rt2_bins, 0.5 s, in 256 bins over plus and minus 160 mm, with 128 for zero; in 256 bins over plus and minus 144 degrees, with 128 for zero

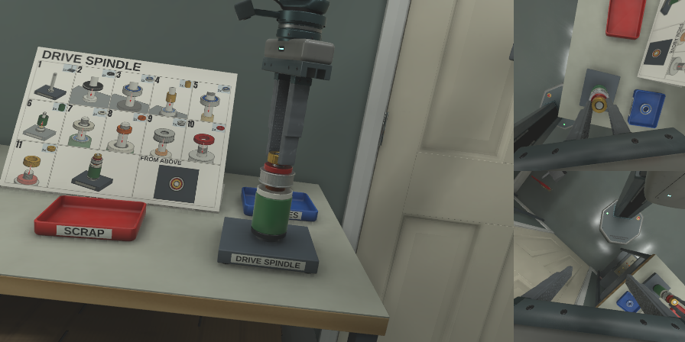R 372 -238 1244, 0 0 -100, 0 100 0, 128. L 531 163 1045, 0 0 -100, 97 -24 0, 34. Base. Camera 79 562 1173, 76 -60 -26, -59 -80 13

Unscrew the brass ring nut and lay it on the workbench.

0 128 128 128 128 128 128 0 129 128 128 128 128 74 158 128 128 128
